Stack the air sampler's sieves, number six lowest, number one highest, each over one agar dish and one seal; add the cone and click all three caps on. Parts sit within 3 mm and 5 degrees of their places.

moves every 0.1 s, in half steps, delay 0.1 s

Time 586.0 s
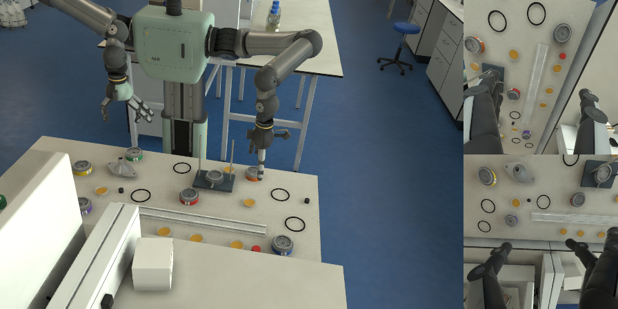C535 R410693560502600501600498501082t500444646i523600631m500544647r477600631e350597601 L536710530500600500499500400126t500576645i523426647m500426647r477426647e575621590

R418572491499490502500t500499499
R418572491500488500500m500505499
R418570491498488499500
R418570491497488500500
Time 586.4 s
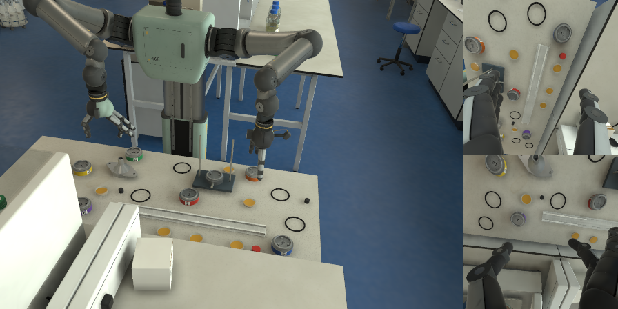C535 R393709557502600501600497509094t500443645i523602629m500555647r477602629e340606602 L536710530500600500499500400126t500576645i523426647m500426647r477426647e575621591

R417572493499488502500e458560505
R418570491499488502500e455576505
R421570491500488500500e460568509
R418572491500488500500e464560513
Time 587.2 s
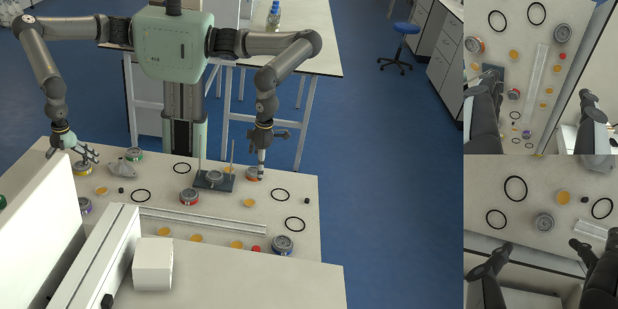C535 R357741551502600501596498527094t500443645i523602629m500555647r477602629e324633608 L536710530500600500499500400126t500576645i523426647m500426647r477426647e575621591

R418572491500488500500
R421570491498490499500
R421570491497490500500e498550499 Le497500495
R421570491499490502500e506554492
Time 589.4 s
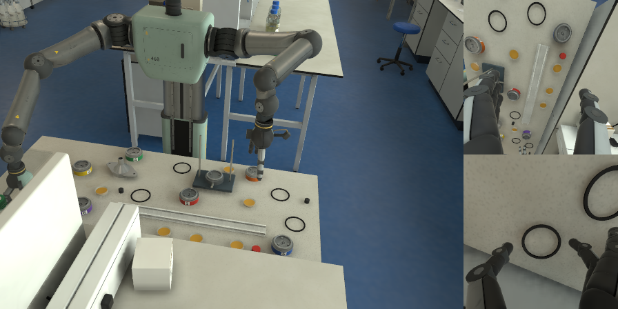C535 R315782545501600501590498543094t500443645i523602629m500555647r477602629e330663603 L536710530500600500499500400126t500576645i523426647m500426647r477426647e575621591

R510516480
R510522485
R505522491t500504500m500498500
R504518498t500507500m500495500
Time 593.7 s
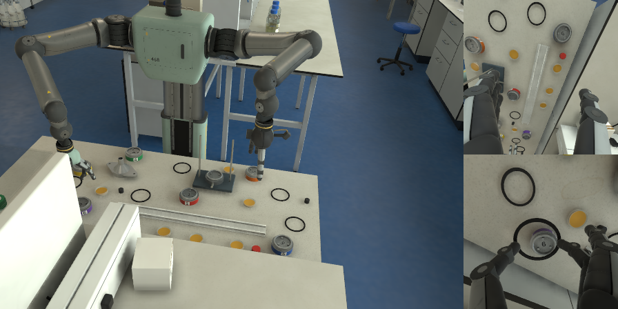C535 R362761560501600501585499552062t500456645i523578645m500535646r477578645e323648608 L536710530500600500499500400126t500576645i523426647m500426647r477426647e575622591

R569472529501494498500
R569470529500494500500
R568470530500494500500
R570470530501494498500e526486470
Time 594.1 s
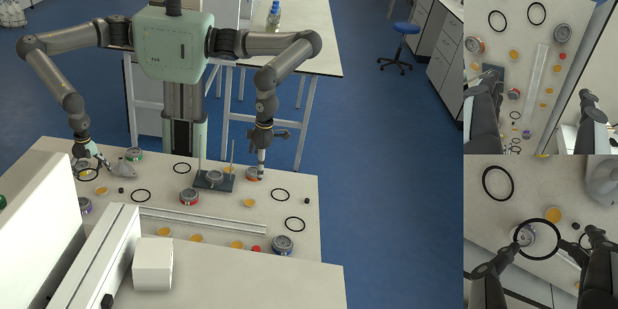C535 R378754566501600501583499556062t500456645i523578645m500535646r477578645e326647604 L536710530500600500499500400126t500576645i523426647m500426647r477426647e575622591

R569470529501494498500
R569468529500494500500
R568470530500494500500
R568470530500494500500
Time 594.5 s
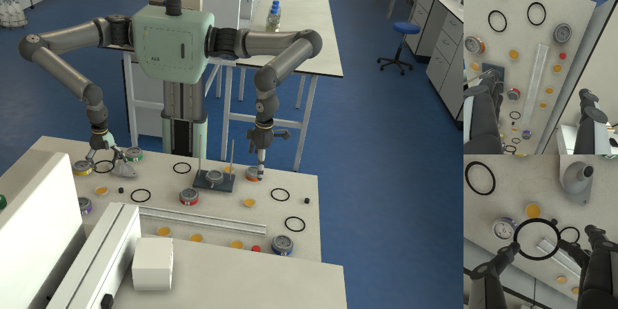C535 R393748573501600501580499560062t500456645i523578645m500535646r477578645e332644597 L536710530500600500499500400126t500576645i523426647m500426647r477426647e575621590

R568470530501494498500
R570470530500494497500
R568470530500494500500e555468459
R569468529500494500500e566454458
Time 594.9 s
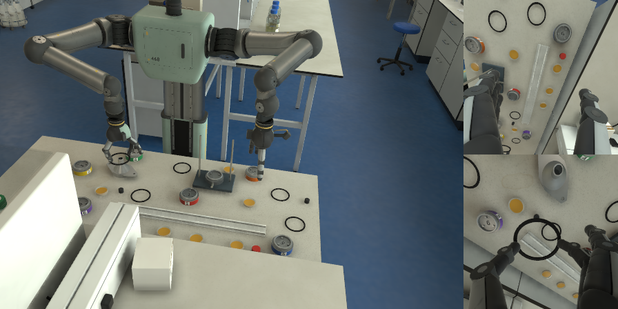C535 R410740580501600501577498564062t500456645i523578645m500535646r477578645e343640589 L536710530500600500499500400126t500576645i523426647m500426647r477426647e575621590

R569470529500494500500e564468464
R569470532501494498500e565480470
R568468530501496498500e568466472
R565470531500496500500e571458475
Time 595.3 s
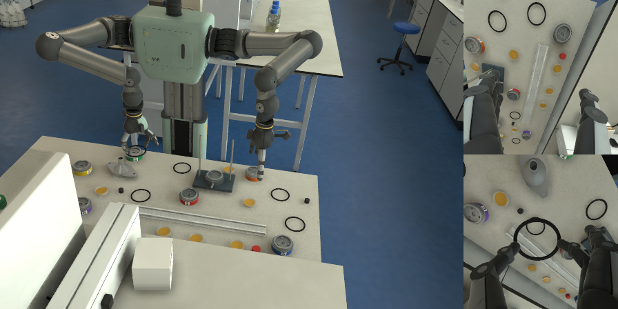C535 R424735585501600501574498567062t500456645i523578645m500535646r477578645e358633582 L536710530500600500499500400126t500576645i523426647m500426647r477426647e575621590

R566470532500494500500e573466479
R568468530501494498500e566478484
R569468529501496498500e567484486
R566470529500496500500e571476490
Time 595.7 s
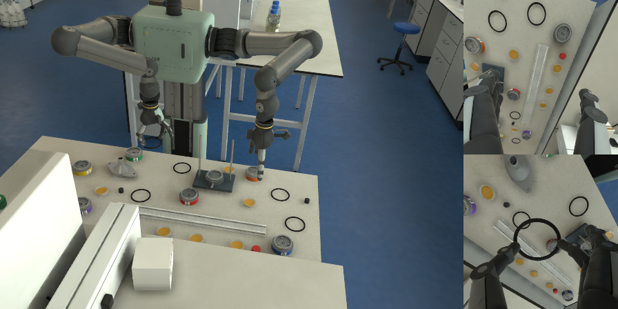C535 R439728592501600502572498570062t500456645i523578645m500535646r477578645e374627578 L536710530500600500499500400126t500576645i523426647m500426647r477426647e575621590

R563472530498496499500e575458498
R557474527500496497500e568460505
R548478523501496498500e549478503
R533484516e534494502
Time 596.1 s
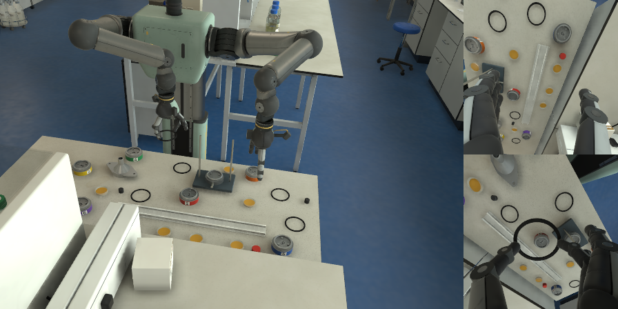C535 R454722598501600502570498572062t500456645i523578645m500535646r477578645e389619578 L537710530500600500499500400126t500576645i523426647m500426647r477426647e575621590

R521488512e523498500
R509494507
hold
hold
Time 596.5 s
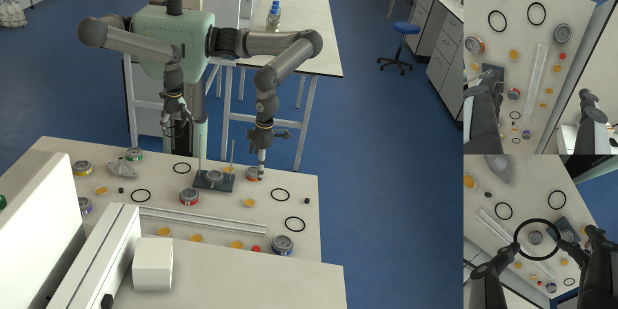C535 R457721599501600502569498572062t500456645i523578645m500535646r477578645e392619578 L536710530500600500499500400126t500576645i523426647m500426647r477426647e575621590

hold
hold
R498498503
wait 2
B499503500
B498511500
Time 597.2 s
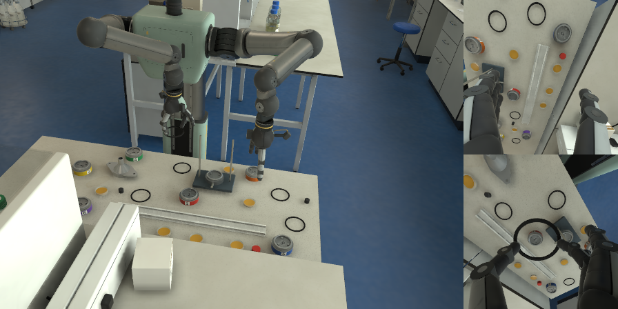C535 R457721599501600502569498572062t500456645i523578645m500535646r477578645e392619578 L536710530500600500499500400126t500576645i523426647m500426647r477426647e576621590

B495523500
R506500502499500502500 B492535500
B490543500
B489549501
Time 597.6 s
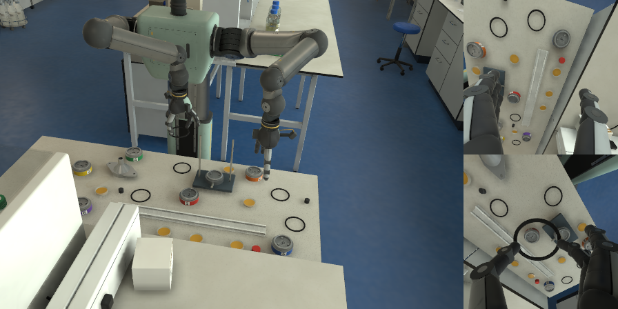C535 R470721600501600501569498572062t500456645i523578645m500535646r477578645e406619579 L550710531500600500499500400126t500576645i523426647m500426647r477426647e590621591

R503498502 B488552501
B489550500
B490545500
B491539500
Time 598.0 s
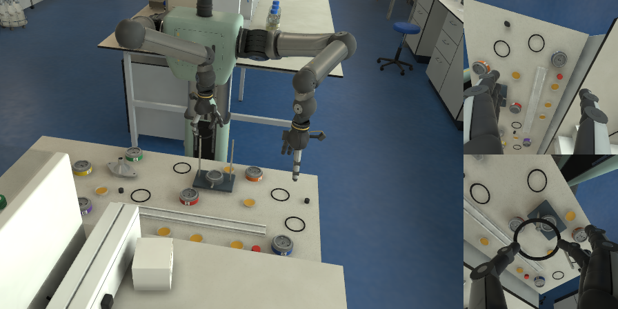C535 R492721600501600501569498572062t500456645i523578645m500535646r477578645e429619579 L572710532500600500500500400126t500576645i523426647m500426647r477426647e612621592

B493529500
B496517501
hold
hold
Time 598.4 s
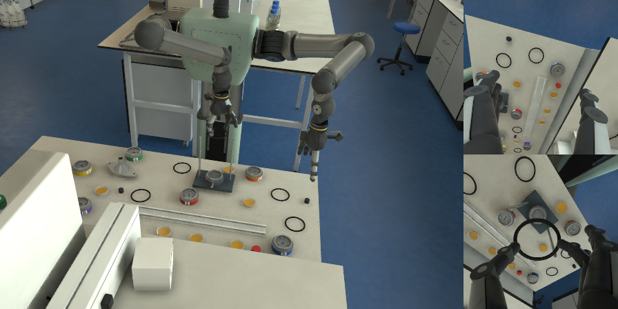C535 R503721601501600501569498572062t500456645i523578645m500535646r477578645e437619580 L583710532500600500500500400126t500576645i523426647m500426647r477426647e621621592

hold
hold
hold
hold
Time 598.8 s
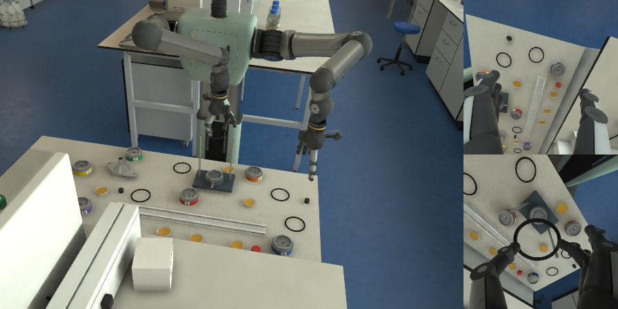C535 R501721601501600502569498572062t500456645i523578645m500535646r477578645e437619580 L581710532500600500499500400126t500576645i523426647m500426647r477426647e621621593

hold
hold
hold
hold
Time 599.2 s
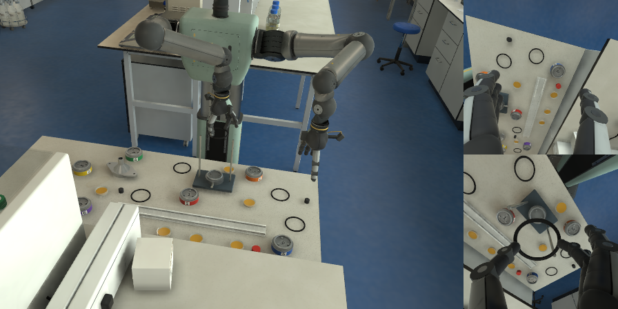C535 R502721601501600501569498572062t500456645i523578645m500535646r477578645e437619580 L583710532500600500500500400126t500576645i523426647m500426647r477426647e621621593

R498508503
R500520503
R500532503
R498544503
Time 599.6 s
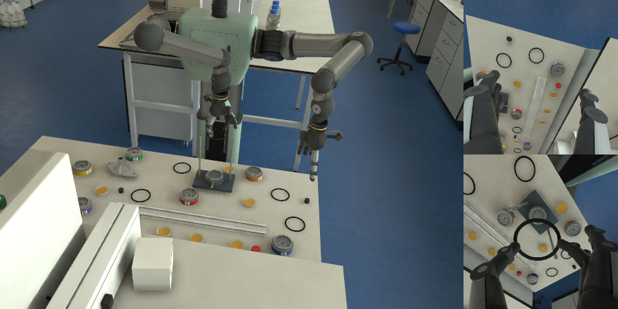C535 R502724601501600502569498572062t500456645i523578645m500535646r477578645e438622579 L582710532500600500500500400126t500576645i523426647m500426647r477426647e621621593

R495556503
R493566502
R493574502
R493576505
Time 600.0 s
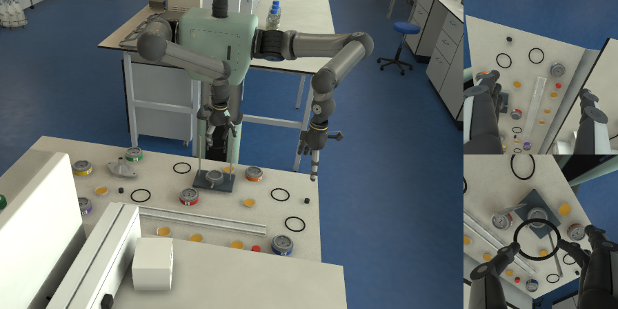C535 R502737601501600502569498572062t500456645i523578645m500535646r477578645e440632577 L582710532500600500500500400126t500576645i523426647m500426647r477426647e621621593

R496574505e515550497
R495574503e514550498
R495576503e510552497
R495572503498500499500e507552501
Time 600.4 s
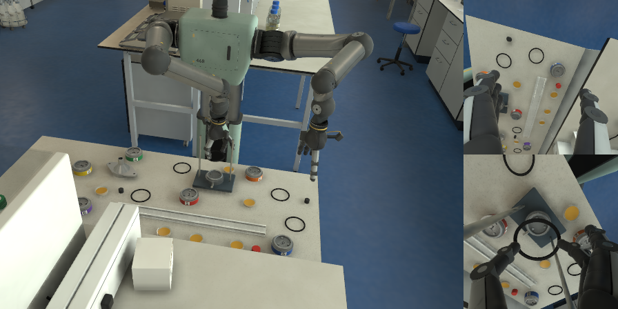C535 R501754601501600502569498572062t500456645i523578645m500535646r477578645e443644576 L582710532500600500500500400126t500576645i523426647m500426647r477426647e621621593

R494562501e496558502
R496552502e489562504
R495540503e491552505
R498526503
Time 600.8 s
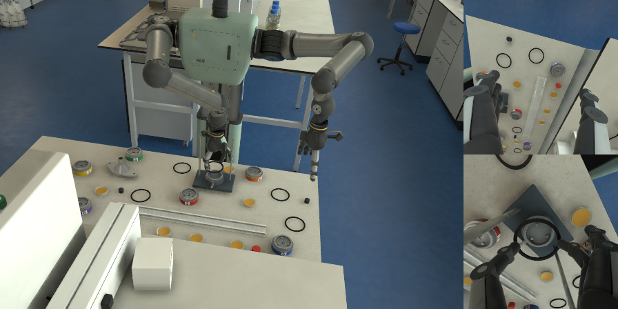C535 R500768601501600502569498572062t500456645i523578645m500535646r477578645e442656577 L582710532500600500500500400126t500576645i523426647m500426647r477426647e621621593

hold
R499502502
hold
hold
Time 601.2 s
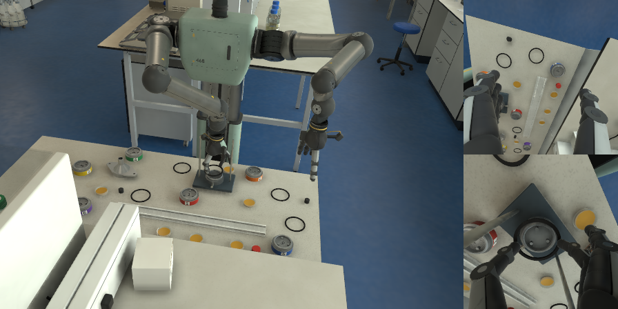C535 R500770601501600501569498572062t500456645i523578645m500535646r477578645e442657577 L582710532500600500500500400126t500576645i523426647m500426647r477426647e621621593

R503504500
R508510499e502522504
R506518502e492538507
R500524503e494536508
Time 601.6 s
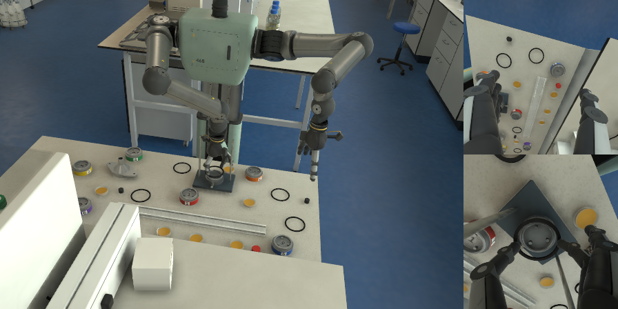C535 R502773601501600501569498572062t500456645i523578645m500535646r477578645e442662578 L582710532500600500500500400126t500576645i523426647m500426647r477426647e621621593

R499522502
R499516502
hold
R499502502
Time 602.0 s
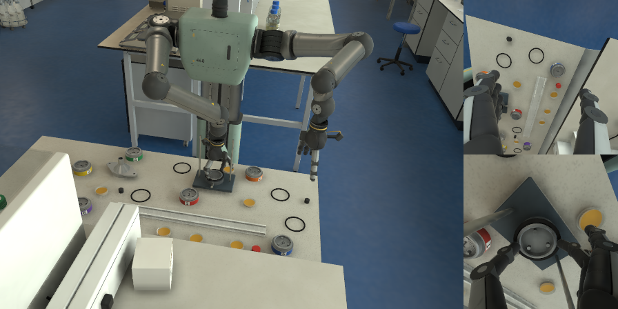C535 R502776600501600501569498572062t500456645i523578645m500535646r477578645e442665579 L582710532500600500500500400126t500576645i523426647m500426647r477426647e621621593

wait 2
R499498504
Rt500506500i500506497m500492499r500506497
R499498502t500499500i500517491m500504500r500517491
R499494502500500500500t500494500i500520488m500513500r500520488
R499476502499500502500t500494500i500516489m500515500r500516489
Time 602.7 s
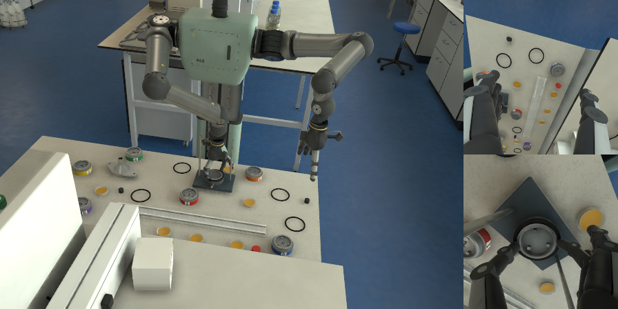C535 R502776600501600501569498572063t500455645i523588640m500536646r477588640e442665579 L582710532500600500500500400126t500576645i523426647m500426647r477426647e621621593

R499454502498500503500t500490500i500511491m500506500r500511491
R500428503t500497500
R500408503t500503500m500497500
R499398502t500504500m500499500e490428490
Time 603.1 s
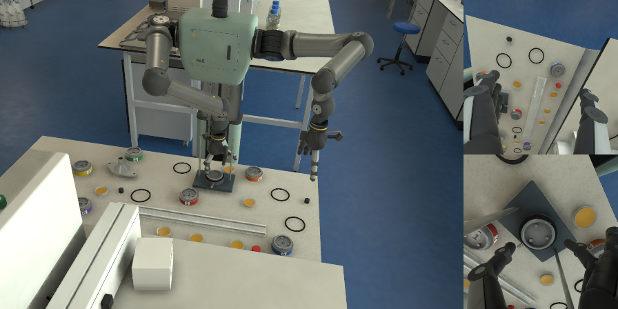C535 R502764600500600500569500572080t500447645i523602630m500546646r477602630e441656577 L582710532500600500500500400126t500576645i523426647m500426647r477426647e621621593

R499394502t500506500i500499501m500494500r500499501
R499392502t500501500i500501500m500499500r500501500e494410498 Le498502496
R499392502500502500500t500503500e493398502
R498392496500508500500t500504500i500499501m500494500r500499501e491388511
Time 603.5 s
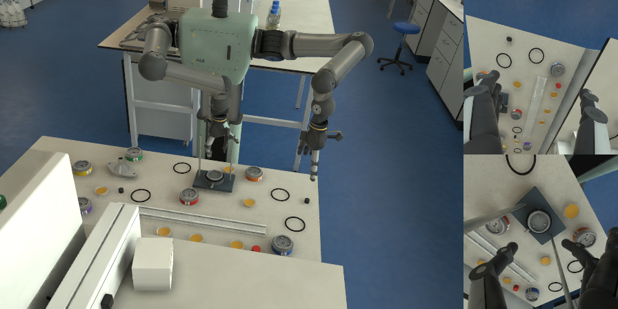C535 R502741600500600500569500572073t500452645i523603629m500542646r477603629e440636576 L582710532500600500500500400126t500576645i523426647m500426647r477426647e621621593

R492400491502514501500t500501500i500499500m500501500r500499500e482396516
R483420476502520501500m500501500e463426514
R474446459500524500500t500501500i500501499m500504500r500501499
R462482442500528500500t500501500i500501500m500502500r500501500
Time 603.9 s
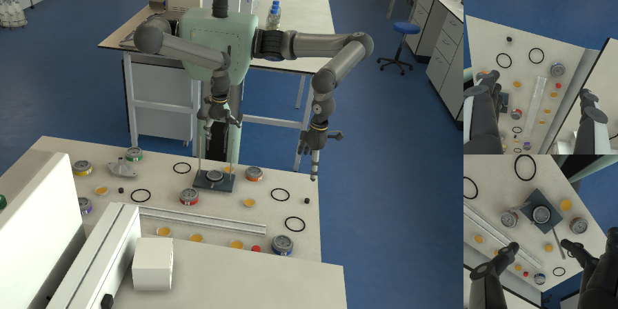C535 R499721596500600500577500563071t500454645i523601629m500542647r477601629e433619580 L582710533500600500500500400126t500576645i523426647m500426647r477426647e621621593

R455514431500532500500
R453536430500534500500
R456546433500536500500
R458550437500536500500
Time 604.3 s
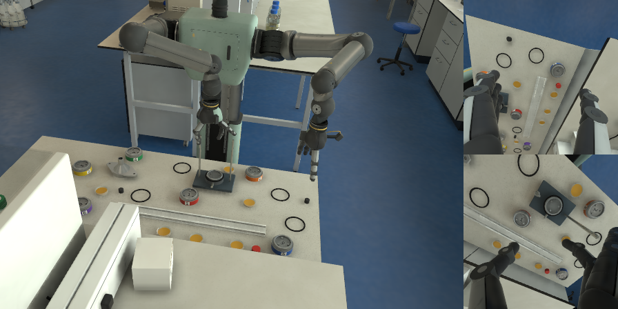C535 R490725581500600500591500542072t500454645i523603629m500543647r477603629e422625580 L582710532500600500500500400126t500576645i523426647m500426647r477426647e621621593

R460552441500536500500e478534498
R461550443497536500500
R461550443497536500500
R462550445498536499500
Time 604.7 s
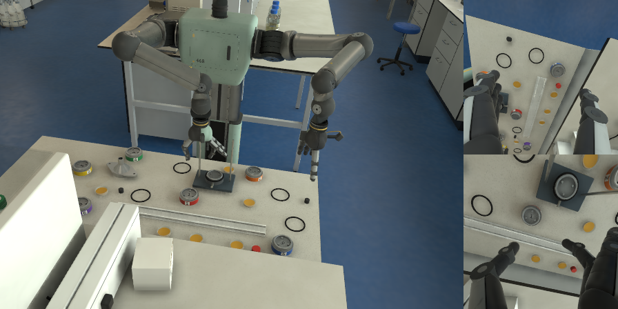C535 R482737567500600500599500516072t500454645i523602630m500543647r477602630e417632579 L582710532500600500500500400126t500576645i523426647m500426647r477426647e621622593

R462550442498536499500
R462550442499534502500
R462552442499536502500
R462552442498536499500
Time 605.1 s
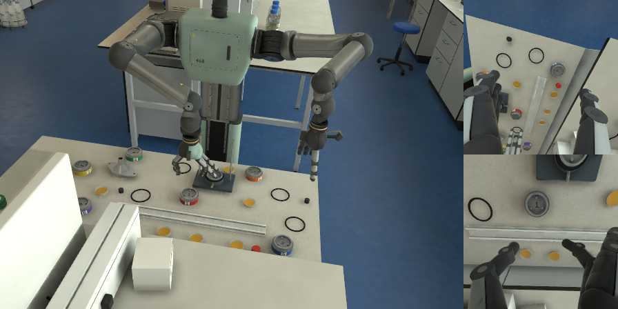C535 R474748554500600501599501488072t500454645i523602630m500543647r477602630e415642579 L582710532500600500500500400126t500576645i523426647m500426647r477426647e621622593

R460552441498536499500
R460552441497536500500
R457554438497536500500
R455558434499536502500
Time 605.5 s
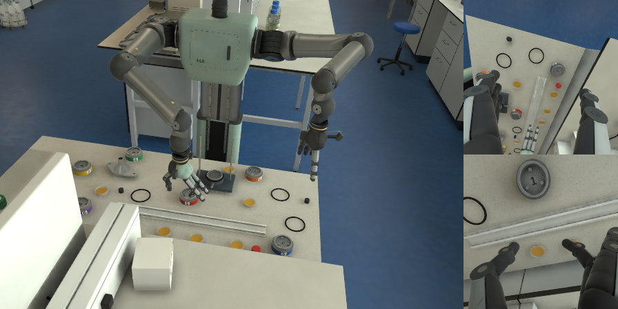C535 R466760540500600500592500461072t500454645i523602630m500543647r477602630e416652579 L582710532500600500500500400126t500576645i523426647m500426647r477426647e621622593

R458560434499534502500
R460558438497530500500
R464554446497524500500
R474544462498514499500
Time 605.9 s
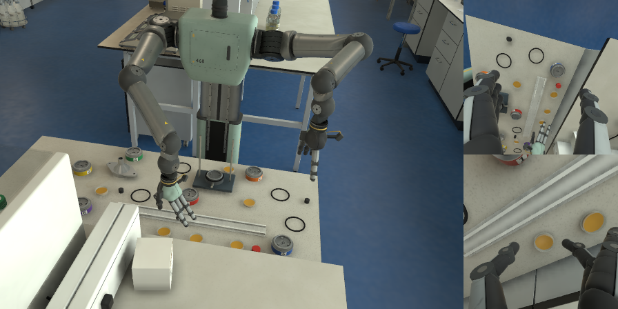C535 R457774525500600501580501439072t500454645i523602630m500543647r477602630e425664579 L582710532500600500500500400126t500576645i523426647m500426647r477426647e621622593

R485532478
R492516491497500500500
R497504500
hold
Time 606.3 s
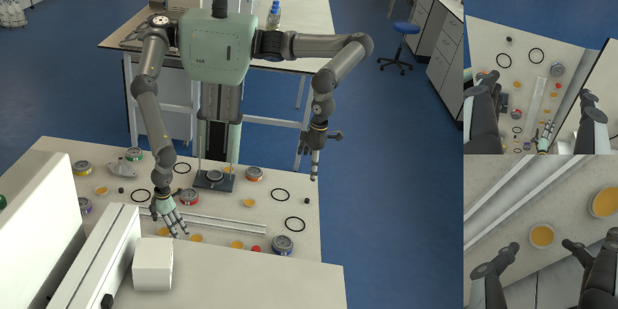C535 R454780520500600500577500436072t500454645i523602630m500543647r477602630e431669580 L582710532500600500500500400126t500576645i523426647m500426647r477426647e621622593

hold
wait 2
R499496504
hold
hold
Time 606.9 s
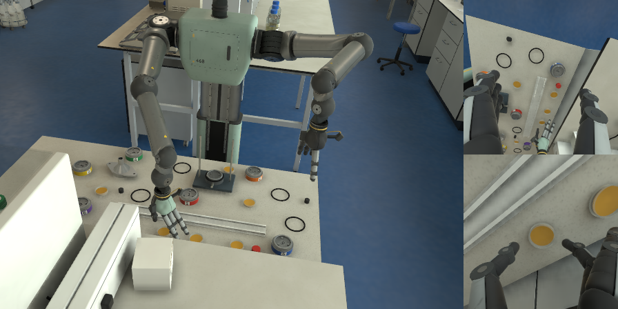C535 R454780520500600500577500436072t500454645i523602630m500543647r477602630e431669580 L582710532500600500500500400126t500576645i523426647m500426647r477426647e621622593

hold
R499520504
R500538503t500501500m500498500
R503534502t500505500m500495500
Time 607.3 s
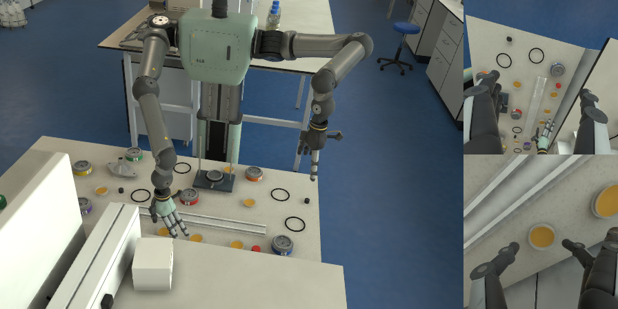C535 R454786520500600500577500436071t500455645i523602630m500543647r477602630e435673581 L582710532500600500500500400126t500576645i523426647m500426647r477426647e621622593

R502518501t500508500m500491500
Rt500511500m500489500
Rt500512500m500488500
Rt500512500m500488500
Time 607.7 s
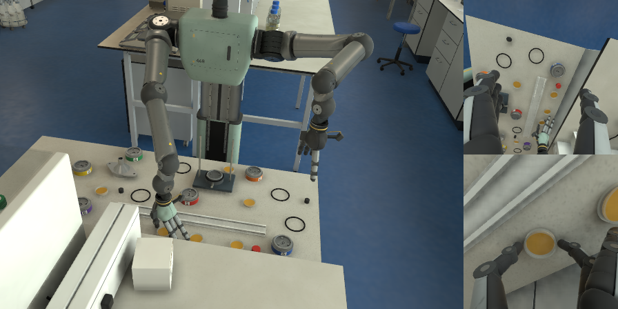C535 R455787519500600500577500436052t500464645i523602630m500533647r477602630e439676582 L582710532500600500500500400126t500576645i523426647m500426647r477426647e621622593

Rt500501500m500499500
R498498506t500503499i500499501m500492498r500499501
Rt500507498i500496503m500485496r500496503
Rt500511497i500493506m500482495r500493506
Ri500494505r500494505
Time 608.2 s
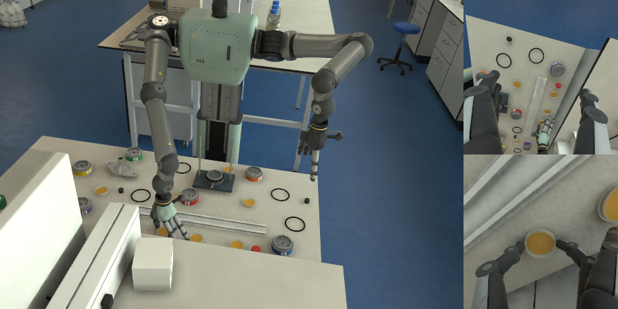C535 R455788519500600500577500436049t500464645i523600632m500532646r477599632e439676582 L582710532500600500500500400126t500576645i523426647m500426647r477426647e621622593

Rt500512498i500494505m500483496r500494505
Rt500512498i500493505r500493505
Ri500494504r500494504
R497496508
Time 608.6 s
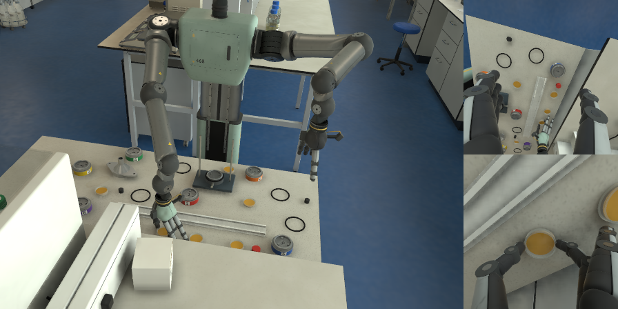C535 R454788519500600500577500436049t500465645i523592638m500532646r477592638e439676582 L582710532500600500500500400126t500576645i523426647m500426647r477426647e621622593

Ri500496503m500482496r500496503
Ri500495503r500495503
hold
Ri500499500r500499500
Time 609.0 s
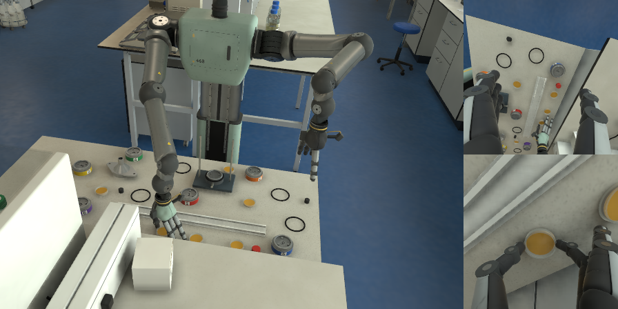C535 R454788520500600500577500436049t500465645i523586642m500532646r477586642e438675582 L582710532500600500500500400126t500576645i523426647m500426647r477426647e621622593

R500486510i500499500r500499500
R505466517i500498501r500498501
R511446529501494498500i500496502r500496502
R522430546501480498500
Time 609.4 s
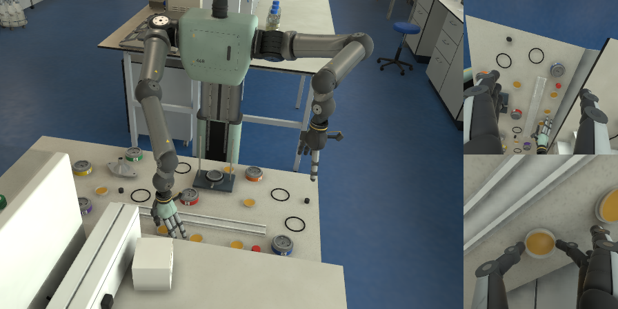C535 R455783521500600500577500437049t500465645i523584643m500532646r477584643e428669580 L582710532500600500500500400126t500576645i523426647m500426647r477426647e621622593

R530424559500470500500
R536426567500464500500i500497501r500497501
R538432568501462498500
R538438568503462500500 L500498503
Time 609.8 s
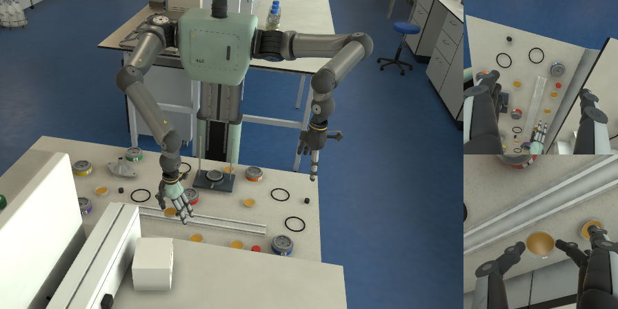C535 R462767534500600499590500456049t500465645i523580644m500532646r477580644e415656580 L582710532500600500500500400126t500576645i523426647m500426647r477426647e621622593

R535442566503464500500i500498501r500498501e488454499
R534444563501464498500e495454496
R534444560501464498500
R533444562503464500500
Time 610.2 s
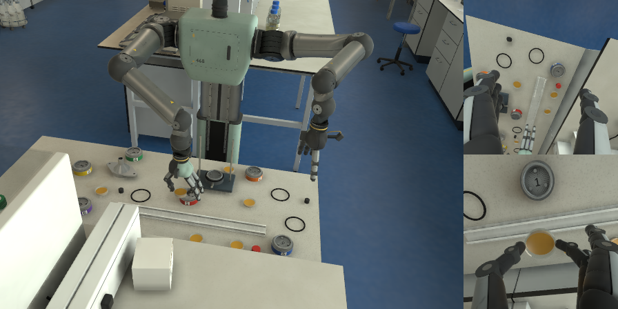C535 R470754548500600499599499483049t500465645i523578645m500532646r477578645e412646580 L582710532500600500500500400126t500576645i523426647m500426647r477426647e621621593

R533444562502462501500
R533446559500464500500
R534446560501464498500
R533446559503464500500
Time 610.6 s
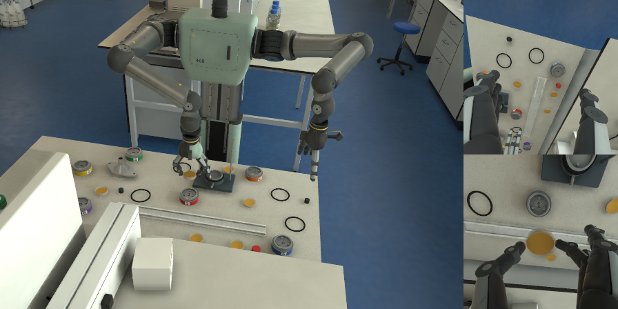C535 R478742561500600499599500511049t500465645i523578645m500532646r477578645e413639580 L582710532500600500500500400126t500576645i523426647m500426647r477426647e621621593

R534444560502462501500e522454497
R533444562500464500500e526444500
R534444563500464500500e527448501
R538442565503464500500e532454502
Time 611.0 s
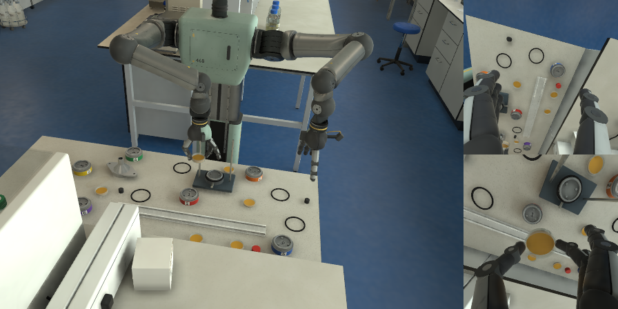C535 R485730574500600499592500538049t500465645i523578645m500532646r477578645e419628580 L582710532500600500500500400126t500576645i523426647m500426647r477426647e621621593

R541444571503464500500e545438507
R542448576500464500500e551436510
R541468578500466500500e555464505
R538494571501472498500
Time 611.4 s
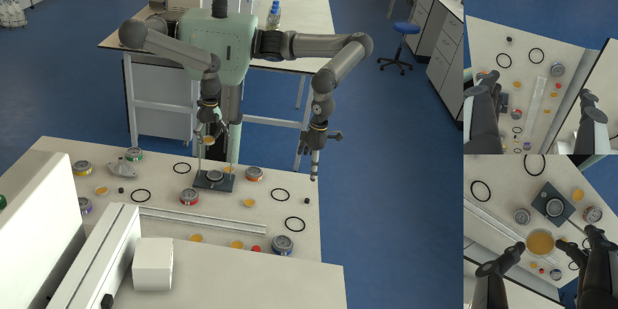C535 R494719589500600500578500563049t500465645i523578645m500532646r477578645e429616581 L582710532500600500500500400126t500576645i523426647m500426647r477426647e621621593

R528528555501480498500
R519564538500490500500
R511590521500496500500
R504604511e528586484
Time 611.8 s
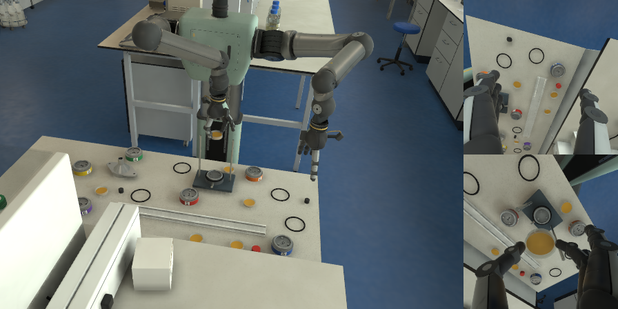C535 R500728600500600500569500572049t500465645i523578645m500532646r477578645e439625578 L582710532500600500500500400126t500576645i523426647m500426647r477426647e621621593

R498606506e517592488
R496606505500500500500e518584494
R496602505e517574498 Le498502496
R498592503e512572501
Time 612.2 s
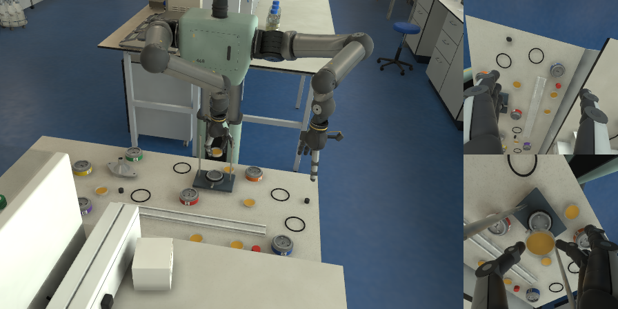C535 R501753600499600501569500572049t500465645i523578645m500532646r477578645e443644576 L582710532500600500500500400126t500576645i523426647m500426647r477426647e621622593

R498574503e500566503
R498554503e493560505
R496534502e491546505
hold
